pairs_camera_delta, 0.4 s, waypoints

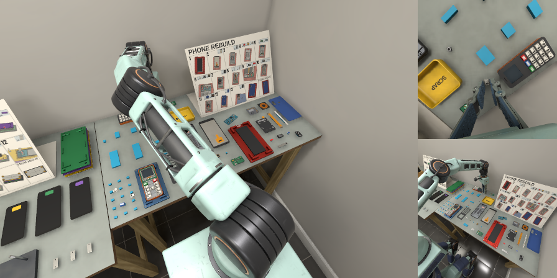R -256 -142 921, 0 62 78, -100 1 -1, 17. Base. Camera 660, 0 -62 -78

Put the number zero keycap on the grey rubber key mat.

position x=+0 y=+3 z=+2 | base forward=+0 left=+0 turn_left=+0.0
